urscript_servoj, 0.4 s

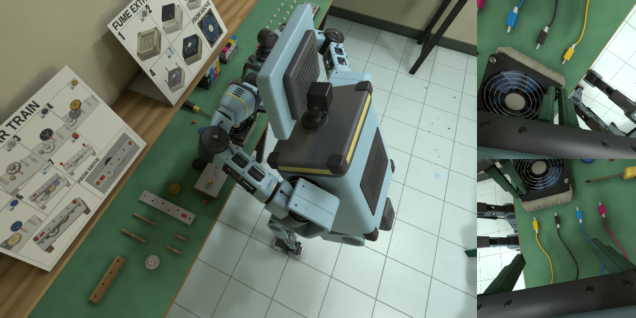R joints 107 70 -61 116 112 -82 -44, 451 -264 904, 1 50 -86, 100 0 1, 110. L joints 136 -5 -92 93 102 -86 24, 394 -114 879, 0 0 -100, -96 -29 0, 8. Torso joints 299. Base. Camera 119 595 1892, 21 -43 -88, -90 -43 0
servoj([1.8746, 1.2288, -1.0687, 2.0309, 1.9496, -1.4334, -0.7714]) # right
rq_move(0) # right
servoj([2.3770, -0.0835, -1.6112, 1.6271, 1.7773, -1.4999, 0.4243]) # left
rq_move(236) # left
set_torso([0.299])
set_base([0.000, 0.000, 0.0000])

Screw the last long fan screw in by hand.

servoj([1.8811, 1.2291, -1.0649, 2.0317, 1.9537, -1.4388, -0.7680]) # right
servoj([2.3532, -0.0822, -1.5786, 1.6274, 1.7543, -1.5339, -0.4326]) # left
rq_move(238) # left
set_torso([0.296])
